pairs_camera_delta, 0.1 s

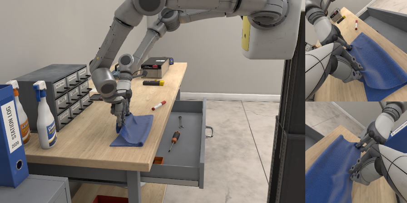R -123 50 1322, 2 95 32, -24 31 -92, 0, tips 16 38 135, 27 50 134, 5 50 133, -11 46 60. L -135 88 1206, 3 95 32, -16 32 -93, 0, tips 17 -39 135, 29 -52 135, 6 -54 136, -12 -46 60. Camera 688, -3 -95 -32

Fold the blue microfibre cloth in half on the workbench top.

R: position x=+7 y=-6 z=-3 thumb thumb_x=+4 thumb_y=+33 thumb_z=-14 index index_x=-6 index_y=-12 index_z=-5 middle middle_x=+1 middle_y=-7 middle_z=-5 ring ring_x=+0 ring_y=+0 ring_z=+0 | L: position x=+7 y=-7 z=-3 thumb thumb_x=+4 thumb_y=-34 thumb_z=-14 index index_x=-7 index_y=+14 index_z=-6 middle middle_x=-1 middle_y=+15 middle_z=-8 ring ring_x=+0 ring_y=+0 ring_z=+0
